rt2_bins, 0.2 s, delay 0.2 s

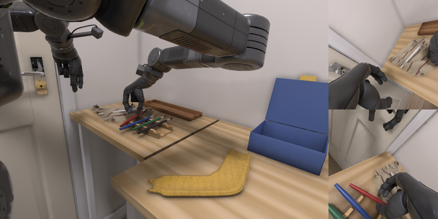R 446 -327 50, 0 0 -100, 62 79 0, 19, tips 15 29 124, 23 64 125, 6 64 125, -10 40 66, -22 39 60. L 427 -132 152, 1 0 -100, -100 -5 -1, 38, tips 15 -20 125, 24 -73 126, 7 -73 125, -10 -40 66, -22 -39 60. Base. Camera -242 -285 273, 93 -22 -30, -22 -97 3

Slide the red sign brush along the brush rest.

0 128 128 127 128 128 128 204 128 128 128 128 128 128 128 128 128 128 128 128 128 128 128 128 128 128 128 128 128 154 128 128 128 128 128 128 128 128 128 128 128 128 128 128 128 128 128 128
